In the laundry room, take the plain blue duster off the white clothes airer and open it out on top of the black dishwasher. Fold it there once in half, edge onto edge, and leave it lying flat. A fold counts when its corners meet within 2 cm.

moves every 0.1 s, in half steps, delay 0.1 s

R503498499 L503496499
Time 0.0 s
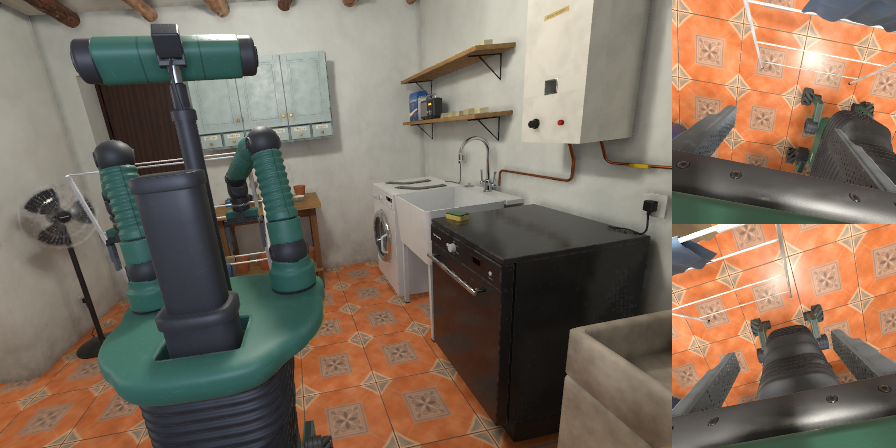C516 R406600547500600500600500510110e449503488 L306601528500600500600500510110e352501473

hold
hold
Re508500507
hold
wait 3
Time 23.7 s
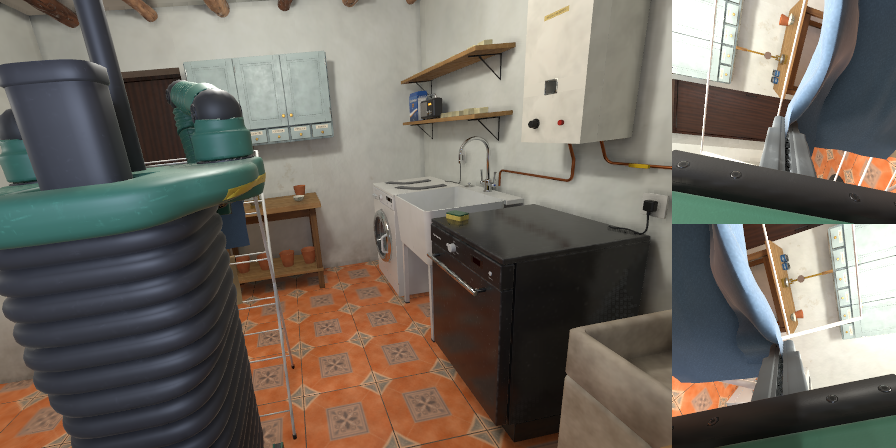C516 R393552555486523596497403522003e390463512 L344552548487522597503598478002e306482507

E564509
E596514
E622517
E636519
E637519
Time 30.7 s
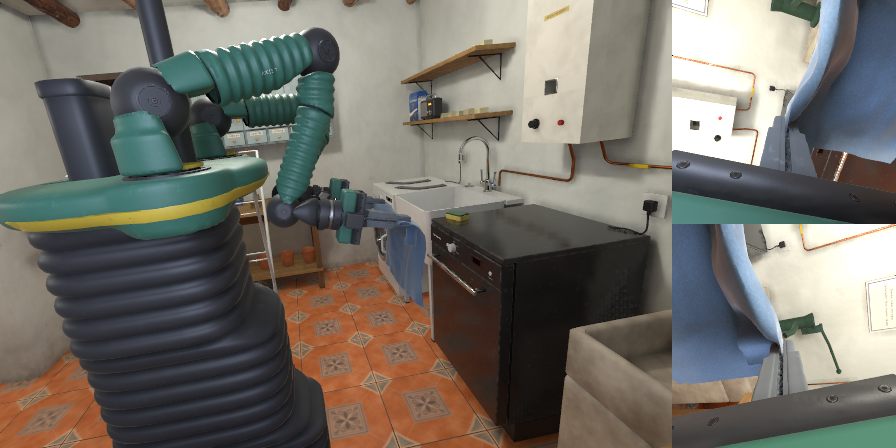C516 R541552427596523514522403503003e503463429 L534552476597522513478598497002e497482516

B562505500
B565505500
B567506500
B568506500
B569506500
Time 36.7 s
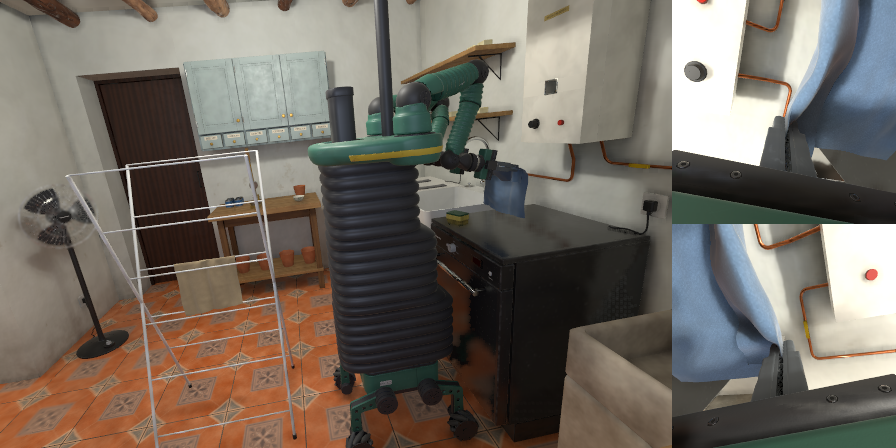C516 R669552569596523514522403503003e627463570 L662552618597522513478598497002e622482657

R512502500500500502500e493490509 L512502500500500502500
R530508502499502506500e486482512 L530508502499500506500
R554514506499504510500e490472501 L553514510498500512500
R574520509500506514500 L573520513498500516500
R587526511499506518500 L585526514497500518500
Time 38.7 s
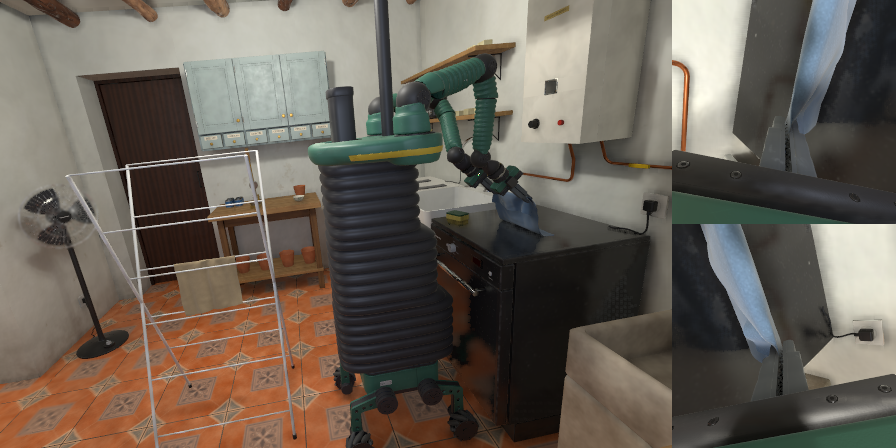C516 R679590570569573504573431504003e632463562 L671590621568573510428568489002e620478661

R421578487497496534500 L421576487495500534500
R421574487497494532500 L423572489495500532500
R427568487498494526500 L427566489496500526500
R435560489499494520500 L433560488497500520500e501540496
R443550488498494514500 L443550490498500514500e499542496
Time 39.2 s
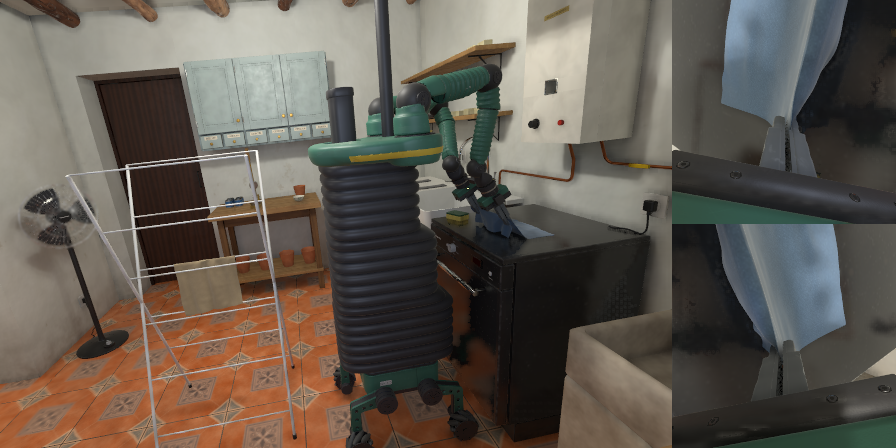C516 R661608567548587505587451509003e635471559 L653608618548588507413548487002e621485659

R451542491499494510500 L452540493499500510500e499534496
R465530493499496506500 L464528495e498526498
R477518495499498504500 L476518497500500502500e498518500
R486506496 L486508498e498512500
hold
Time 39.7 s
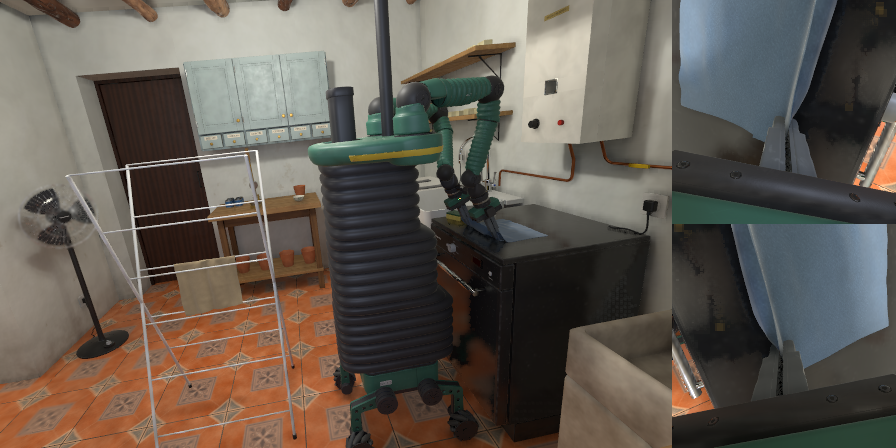C516 R650619565540591506590459513003e636480559 L642619617541591505410541487002e620494658

R498498500
hold
R498498498500500500510 L498496500500500502510
R498496498500500500507 L498496500500500502507
R498494498500500500523 L496494499500500500522
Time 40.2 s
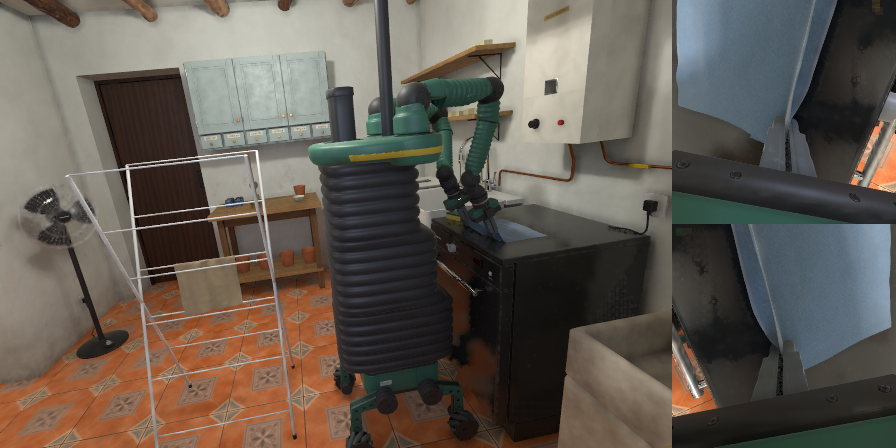C516 R649619565540591506590459513005e636480559 L642619617540591505410541486006e620494659

R494488499 L494488499
R490478499500500500530 L492478499500500500527
R484458498e495464503 L486458496500498500500
R482444497502502500506e494448501 L482444495500496500505
R498446500506514501500 L496446499496486499500
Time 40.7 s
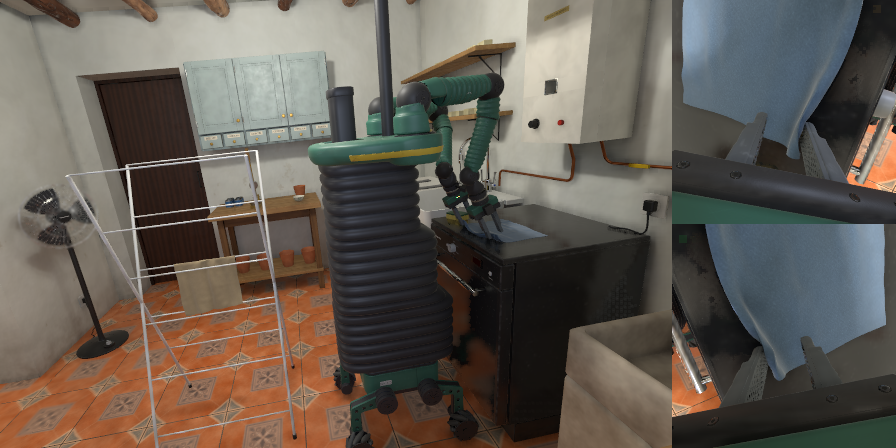C516 R647613565540591506590459513047e635472559 L640613616540591506410540486046e620488660

R518460501510526503500 L516460502490472501500e491476521
R542482504515540506500e513478451 L542480504482458499500e486496528
R562498507521550507500e519498436 L562496507478448501500e486510526
R572504508523554507500 L570504508478444501500e487520522
R572504508523554507500 L570504508478444501500
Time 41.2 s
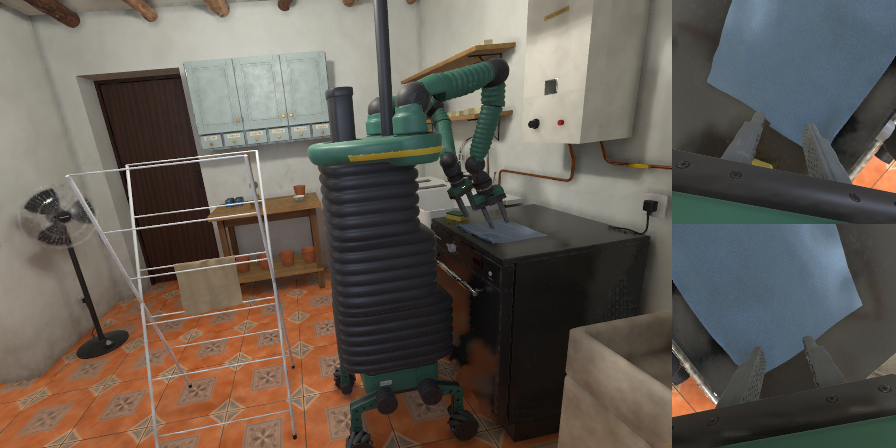C516 R657607566538592505590464477047e638468548 L649607618538592506421536450046e617487666

R569502510523554507500 L567502510478444499500
R567502510521554505500 L567502510478444499500e493530507
R570502508521554505500 L567502510478444499500
R570502508521554507500 L567504510478444499500
R570504508519554507500 L567502510480442499500
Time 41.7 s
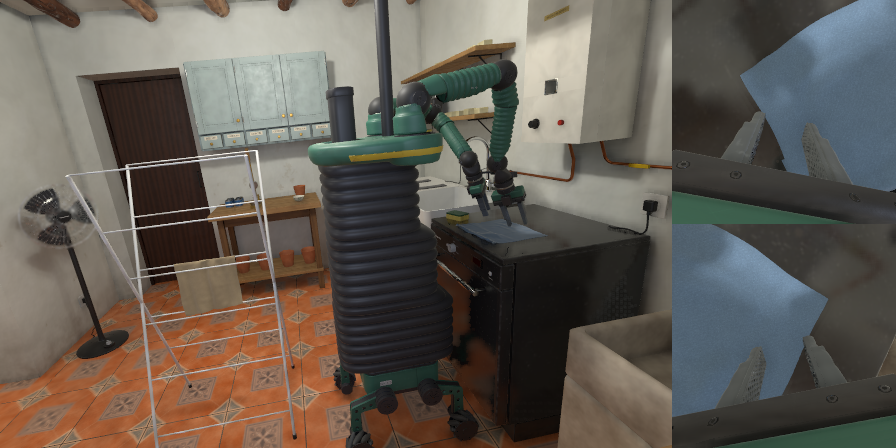C516 R676609569535594505568479430047e639471544 L668609621534594506458521411046e616494667

R566506507517554507500e483520576 L565502509480444499500e502534486
R562504507517552507500e462528620 L561502509482448499500e503536482
R561498513518546505500e449546630 L555502510484452500500e503532480
R551494513514538502500 L545500509486460498500
R539494512510530501500 L536500505488468498500
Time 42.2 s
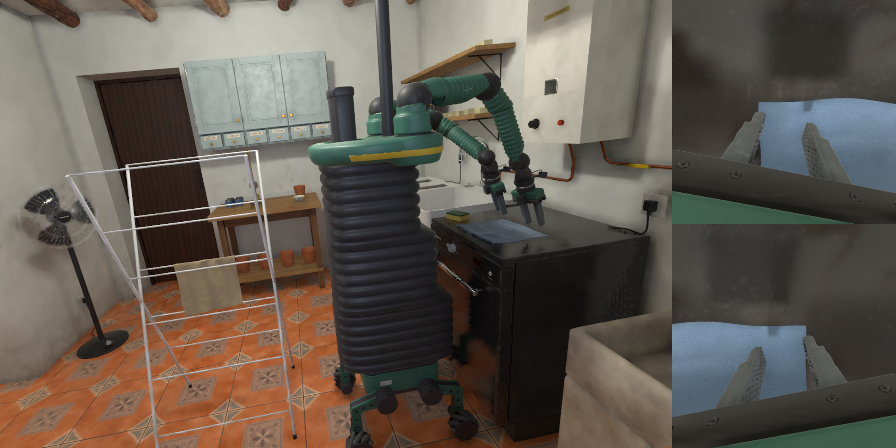C516 R694611571531595505529496404047e631480569 L685611623530595506506505400046e617502662

R520498501506520501500e492526513 L522498501494480499500
R507498497
L501496496500500498500
hold
hold
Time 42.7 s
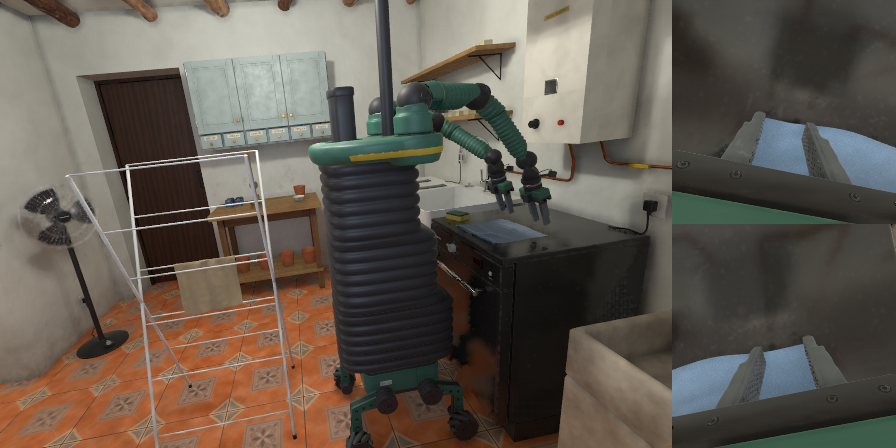C516 R698611572531595505517500402047e630483571 L689611624530595506518500402046e617503661

hold
hold
R497498495
hold
hold
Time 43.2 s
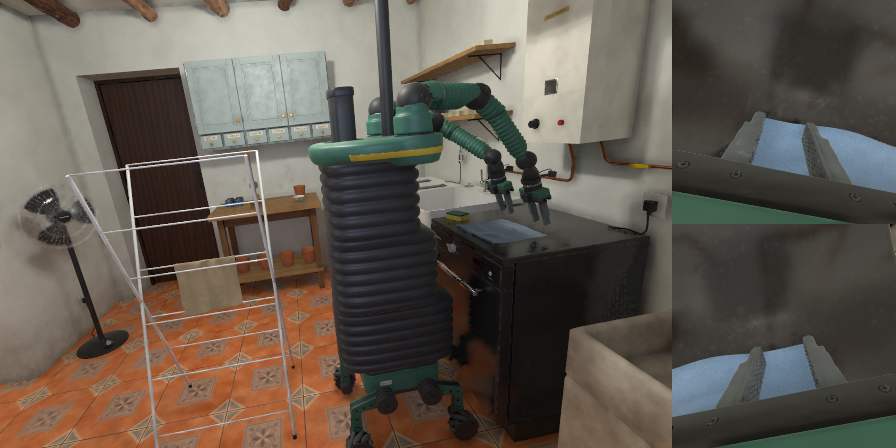C516 R698611572531595505518500402047e630483570 L689611624530595506518500402046e617503661

R496498497 L496498497
R490508499500502500500 L494508497500502500500
R486522498 L494522497500504500500
R484534498500504500500 L493534495500504498500
R484540498 L493538495500504498500
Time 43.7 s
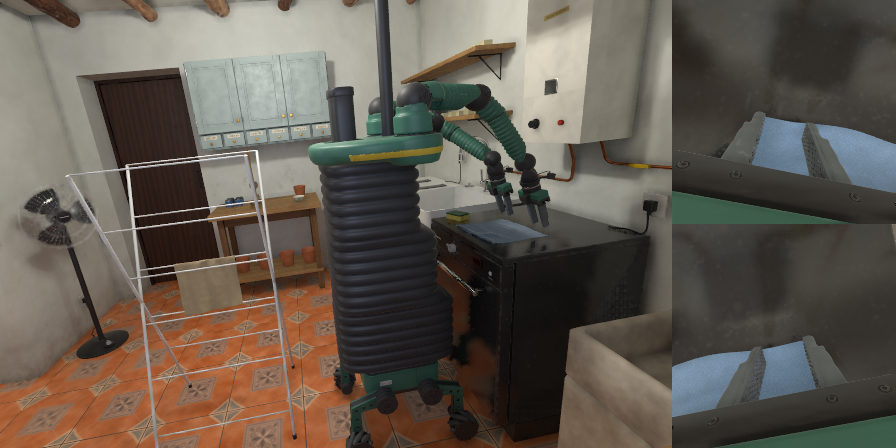C516 R697614572531595505516500401047e630486570 L689615623530595505516500401046e617506659

R488532498502502500500 L494530497
R494516497502502500500 L496516499
R496504497
R496500499500500500500
R496496499 L498496500
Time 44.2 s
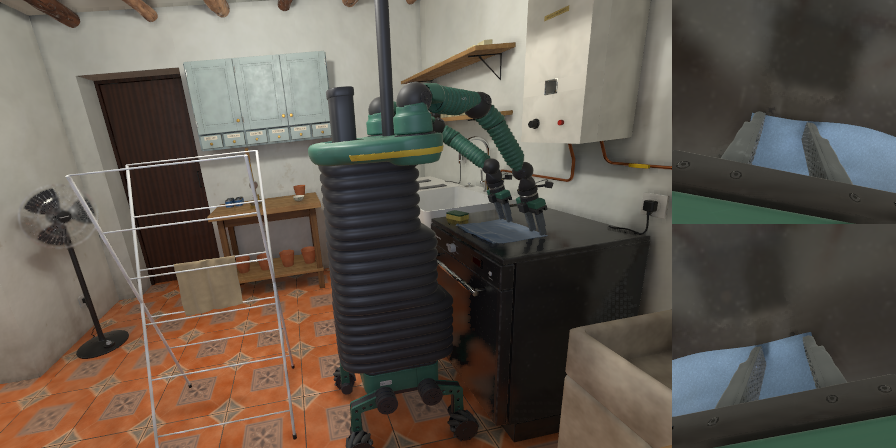C516 R695621572530595505514500401047e630491570 L688621623531595505514500401046e617509658

hold
hold
R498498498 L498498498
R498500498 L498500498
R498502498 L500502498
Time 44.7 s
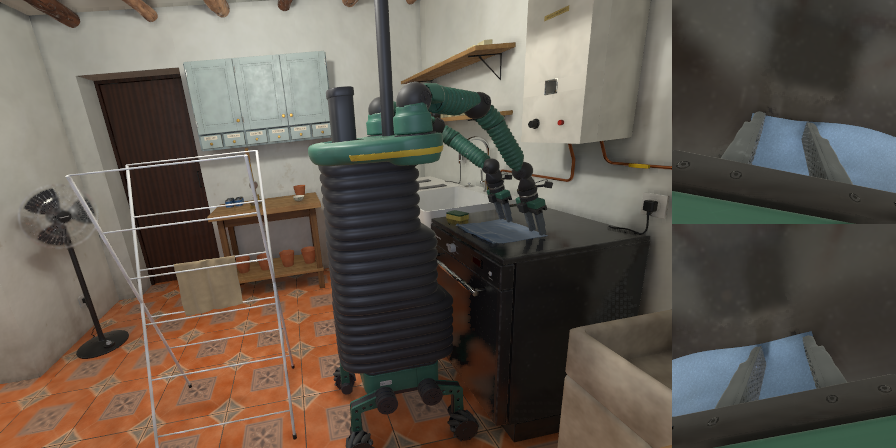C516 R695621572530595505514500401047e630491570 L688621623531595505514500401046e617509657

R500502498 L500502500
R498502498 L498502500
R498502500500500500490 L500504498500500500490
R500502502500500500490 L501504496500500500490
R501502504500500500490 L503502494500500500490
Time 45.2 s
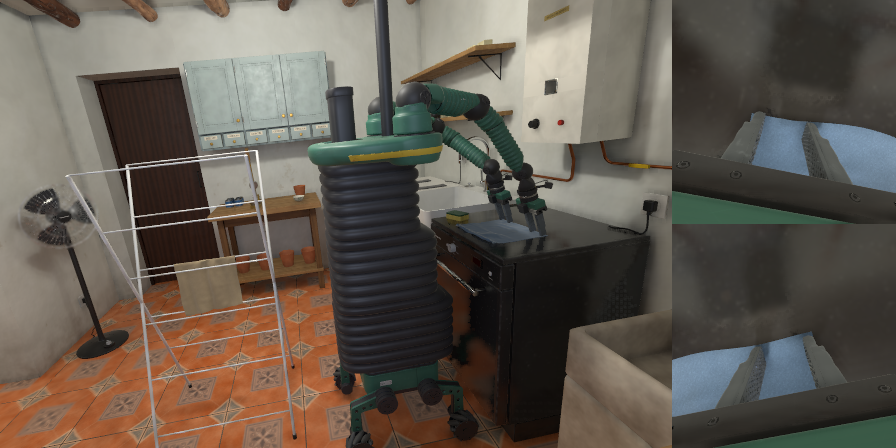C516 R695621572530595504514500401037e629493571 L688621623531595505514500401038e617509656

R501502506500500500490 L503502492500500500490
R501504508500500500490 L503504490500500500490
R501502508502500500490 L503504490500500500490
R501502508502500500490 L503502490500500500490
R501502506500500500492 L503502492500500500492
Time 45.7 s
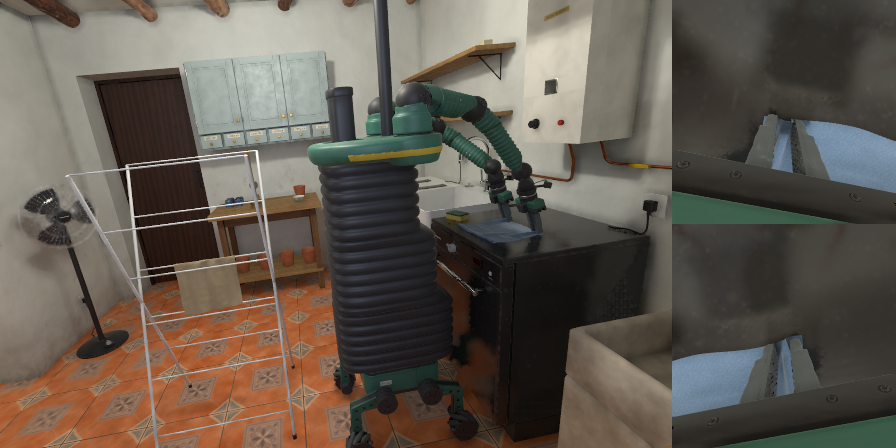C516 R696621574531595505514500401012e628494572 L689621621531595505514500401016e618510654

R501502508500500500494 L503504492498500500492
L501504494
hold
R498498498 L500498500500500500500
hold
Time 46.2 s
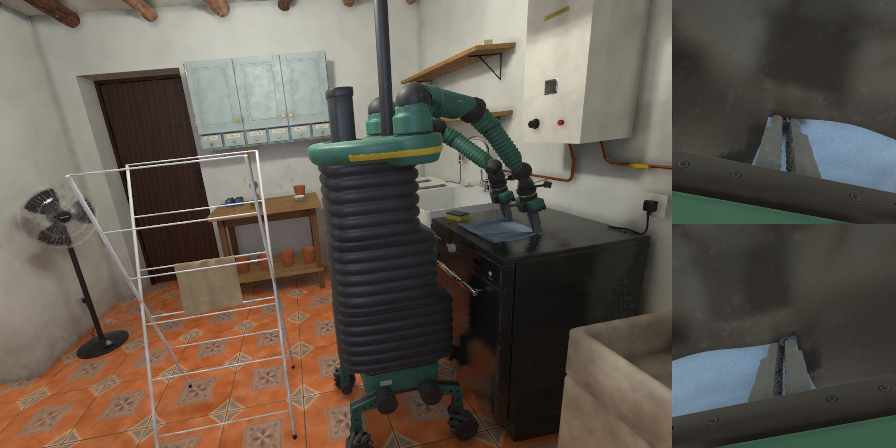C516 R696621575531595504514500401007e627494573 L690621620531595504514500401008e618510654

hold
L496498497
hold
hold
R498498498
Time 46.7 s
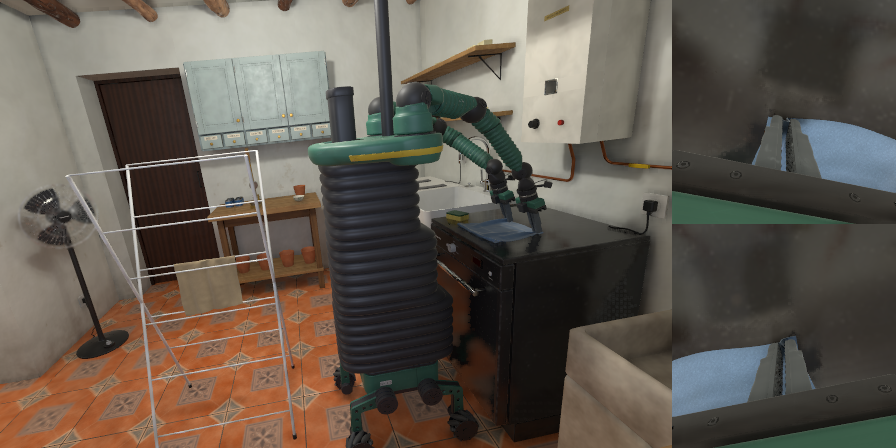C516 R697621575531595504514500401007e627494573 L690621620531595504514500401008e618510654

R499498496
hold
hold
hold
L498498500500500500497
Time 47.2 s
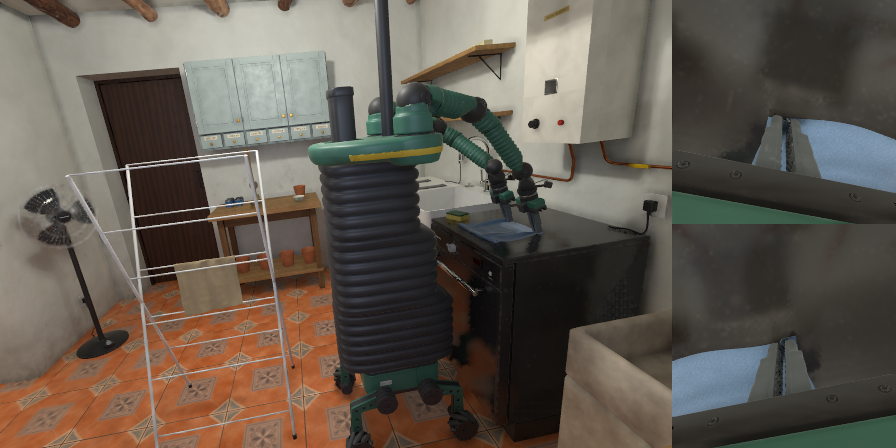C516 R697621575531595505514500401007e628494573 L690621620531595504514500401008e618510654

L498498500500500500504
hold
hold
L498498498500500500490
hold
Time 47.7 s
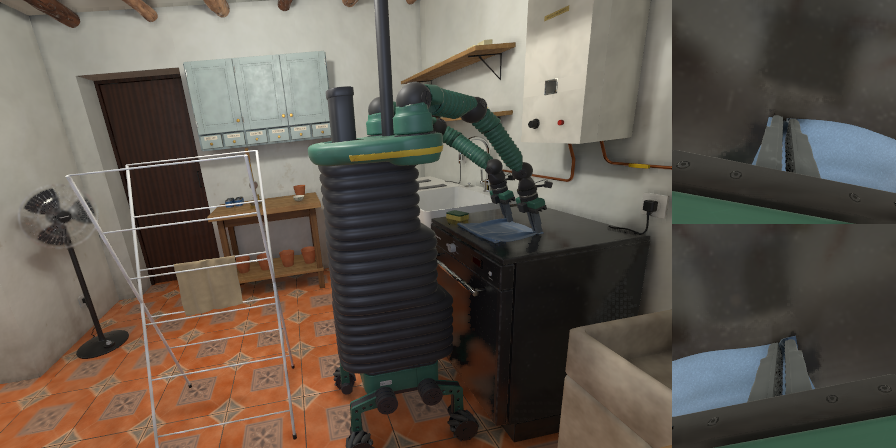C516 R697621575531595505514500401007e628494573 L690621620531595504514500401007e618510654

hold
hold
hold
hold
R499498496500500500505
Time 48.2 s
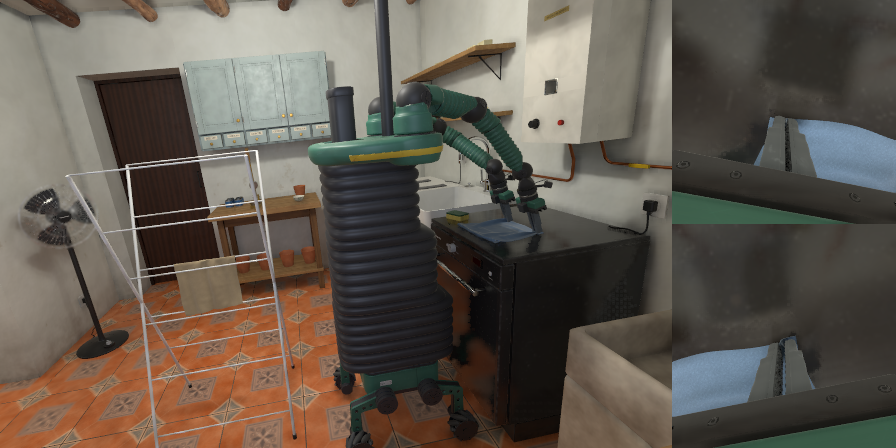C516 R697621575531595505514500401007e628494573 L690621620531595504514500401002e618510654

hold
R498498498500500500495 L498498500
R496498499500500500494
hold
hold
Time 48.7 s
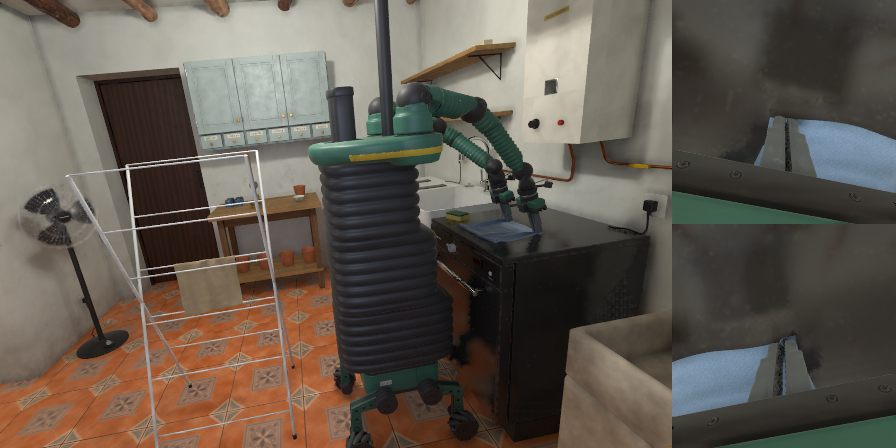C516 R697621575530595505514500401007e628494573 L690621620531595504514500401002e618510654

hold
hold
R497488495 L496490499
R492478497 L492478499
R488464496 L486464498
